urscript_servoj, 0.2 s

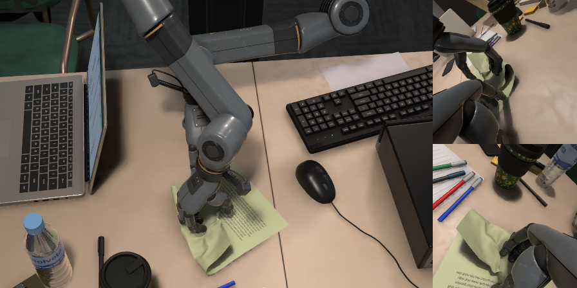R joints 90 18 -119 61 100 -58 133, 658 -49 27, -7 37 -93, 30 -88 -37, 45, tips 16 16 124, 26 77 125, 6 78 124, -15 79 121. L joints 40 14 -72 92 10 -89 90, 493 -83 21, -9 -1 -100, -98 -16 9, 96, tips 17 13 122, 29 -106 123, 6 -107 125, -18 -107 121. Torso joints 632. Camera 1333 -58 1202, -59 1 -81, 2 100 0
servoj([1.5701, 0.3126, -2.0741, 1.0698, 1.7450, -1.0194, 2.3274]) # right
rq_move(134) # right
set_thumb([0.016, 0.016, 0.124]) # right
set_index([0.026, 0.077, 0.125]) # right
set_middle([0.006, 0.078, 0.124]) # right
set_ring([-0.015, 0.079, 0.121]) # right
servoj([0.6988, 0.2397, -1.2590, 1.6033, 0.1672, -1.5458, 1.5655]) # left
rq_move(0) # left
set_thumb([0.017, 0.013, 0.122]) # left
set_index([0.029, -0.106, 0.123]) # left
set_middle([0.006, -0.107, 0.125]) # left
set_ring([-0.018, -0.107, 0.121]) # left
set_torso([0.632])

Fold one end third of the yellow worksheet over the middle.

servoj([1.5653, 0.3481, -2.0822, 1.0968, 1.7342, -1.0044, 2.3292]) # right
rq_move(119) # right
set_thumb([0.017, 0.015, 0.124]) # right
set_index([0.027, 0.084, 0.126]) # right
set_middle([0.006, 0.082, 0.125]) # right
set_ring([-0.015, 0.079, 0.122]) # right
servoj([0.6974, 0.2371, -1.2557, 1.5967, 0.1792, -1.5447, 1.5621]) # left
set_thumb([0.017, 0.014, 0.121]) # left
set_index([0.029, -0.107, 0.124]) # left
set_middle([0.006, -0.101, 0.126]) # left
